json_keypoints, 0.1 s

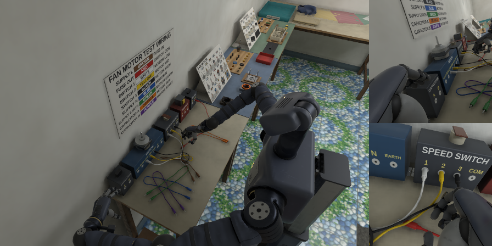R 520 -314 28, 16 39 -91, 93 -37 0, 12, tips 17 28 106, 17 66 108, 6 43 74, -10 40 66, -21 39 60. L 638 243 153, -16 -58 -80, -44 76 -47, 96, tips 15 12 123, 21 -106 124, 4 -106 125, -13 -107 122, -28 -104 102. Camera 188 613 1166, 25 -66 -70, -93 -37 1
{"right": {"points": [501.3, -360.6, 137.4, 505.6, -308.2, 28.4, 534.9, -319.9, 28.5], "thumb": [17.1, 28.2, 106.3], "index": [17.4, 66.0, 107.8], "middle": [5.9, 43.5, 73.9], "ring": [-9.8, 40.3, 66.0], "little": [-21.4, 39.1, 59.5]}, "left": {"points": [656.5, 312.5, 248.5, 611.8, 287.3, 125.5, 663.3, 198.6, 179.6], "thumb": [15.0, 12.0, 123.1], "index": [21.1, -105.7, 124.2], "middle": [4.0, -106.2, 125.3], "ring": [-12.5, -106.9, 121.5], "little": [-28.1, -104.4, 102.2]}}

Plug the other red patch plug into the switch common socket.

{"right": {"points": [501.0, -361.6, 134.7, 505.6, -309.3, 25.7, 534.4, -320.8, 25.8], "thumb": [16.5, 28.4, 106.4], "index": [17.3, 65.5, 107.7], "middle": [5.8, 43.7, 74.2], "ring": [-9.8, 40.4, 66.1], "little": [-20.6, 39.5, 59.6]}, "left": {"points": [656.6, 312.5, 248.4, 611.9, 287.4, 125.4, 663.3, 198.6, 179.6]}}
